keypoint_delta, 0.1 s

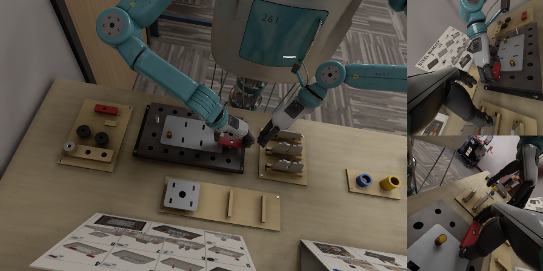R 155 729 394, 1 100 -1, 99 -2 -11, 70, tips 15 4 125, 22 89 126, 4 89 125. L 270 661 389, 0 100 0, 74 0 67, 83, tips 15 2 125, 24 -96 125, 7 -96 125. Base. Camera 800, 8 87 48, 100 -10 0

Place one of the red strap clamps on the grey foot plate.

R500515500514500498486500502t501529497i499482499m500489499 L500500500497500497503500503t500500500i500500500m500500500 B500500500
